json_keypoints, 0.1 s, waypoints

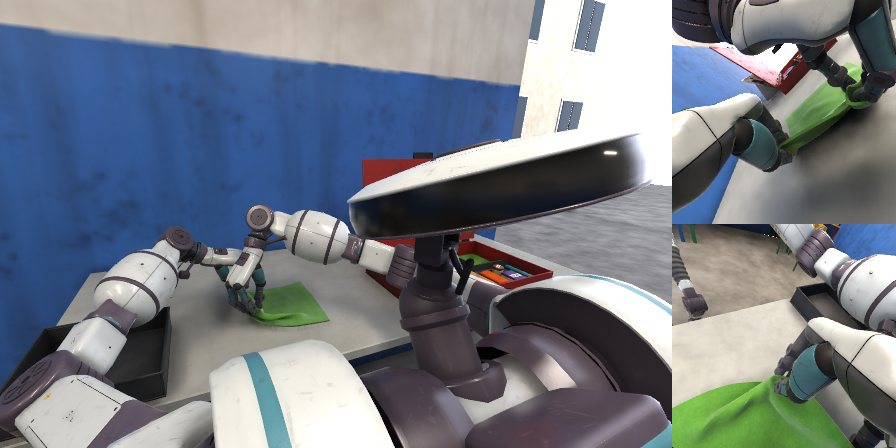R 754 111 877, -1 -15 -99, -50 86 -13, 2, tips 22 36 153, 30 59 154, 6 59 153. L 917 114 878, 25 -33 -91, 1 94 -34, 0, tips 22 -47 154, 30 -64 155, 6 -60 155. Base. Camera -69 235 1361, 87 -40 -28, -41 -91 2
{"right": {"points": [754.9, 129.6, 995.9, 759.6, 101.6, 878.8, 748.3, 120.8, 875.9], "thumb": [21.5, 36.3, 153.5], "index": [30.5, 59.5, 153.7], "middle": [5.5, 59.0, 153.3]}, "left": {"points": [886.2, 153.4, 986.9, 916.7, 123.3, 874.4, 916.6, 104.5, 881.2], "thumb": [21.7, -46.8, 153.6], "index": [30.5, -64.0, 155.3], "middle": [6.2, -60.4, 154.6]}, "base": [0.0, 0.0, 0.000]}

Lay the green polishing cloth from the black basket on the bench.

{"right": {"points": [758.3, 143.0, 986.8, 762.6, 122.9, 868.1, 752.6, 140.1, 866.5], "thumb": [22.8, 52.0, 149.3], "index": [29.4, 50.9, 150.0], "middle": [6.0, 55.7, 151.8]}, "left": {"points": [888.9, 171.2, 977.5, 920.4, 143.6, 864.6, 920.3, 124.7, 871.0], "thumb": [23.1, -64.3, 147.9], "index": [29.0, -49.2, 150.3], "middle": [6.6, -55.5, 152.1]}, "base": [0.1, 0.0, 0.000]}
